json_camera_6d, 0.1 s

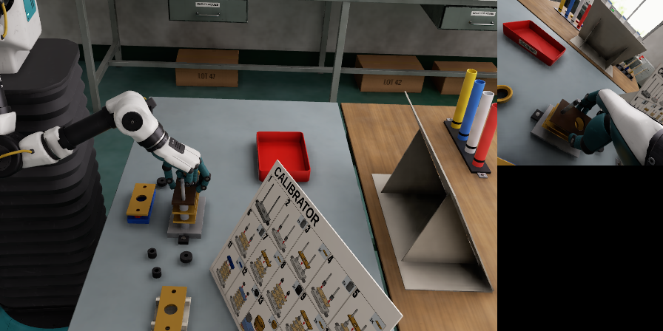R -150 46 1266, -3 81 58, 100 3 0, 46, tips 15 17 124, 23 78 125, 6 78 125, -10 40 63, -21 39 57. Base. Camera 1683, 3 -81 -58
{"arm": {"position": [-0.150, 0.046, 1.266], "rotation": [0.021, -0.584, 0.811, 0.999, 0.034, -0.002], "gripper": 0.046, "thumb": [0.015, 0.017, 0.124], "index": [0.023, 0.078, 0.125], "middle": [0.006, 0.078, 0.125], "ring": [-0.010, 0.040, 0.063], "little": [-0.021, 0.039, 0.057]}, "base": [0.000, 0.000, 0.000]}

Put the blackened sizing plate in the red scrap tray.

{"arm": {"position": [-0.149, 0.045, 1.265], "rotation": [0.022, -0.584, 0.812, 0.999, 0.033, -0.003], "gripper": 0.031, "thumb": [0.019, 0.059, 0.110], "index": [0.021, 0.055, 0.120], "middle": [0.005, 0.056, 0.118], "ring": [-0.010, 0.040, 0.061], "little": [-0.020, 0.039, 0.054]}, "base": [0.000, 0.000, 0.000]}
